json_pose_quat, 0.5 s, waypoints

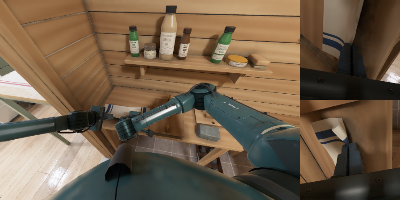R 423 -16 31, 61 -21 -77, -70 31 -64, 2. L 491 151 33, 61 -21 -77, -70 31 -64, 2. Base. Head -12 46. Camera 108 -17 513, 68 -15 -72, -21 -98 0
{"right": {"position": [0.423, -0.016, 0.031], "rotation": [0.209, -0.521, 0.782, -0.271], "gripper": 0.002}, "left": {"position": [0.491, 0.151, 0.033], "rotation": [0.210, -0.519, 0.783, -0.270], "gripper": 0.002}, "base": [0.000, 0.000, 0.000], "head": [-0.210, 0.802]}

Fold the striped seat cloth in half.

{"right": {"position": [0.414, -0.013, 0.023], "rotation": [0.212, -0.521, 0.767, -0.309], "gripper": 0.000}, "left": {"position": [0.480, 0.154, 0.023], "rotation": [0.212, -0.520, 0.768, -0.309], "gripper": 0.000}}
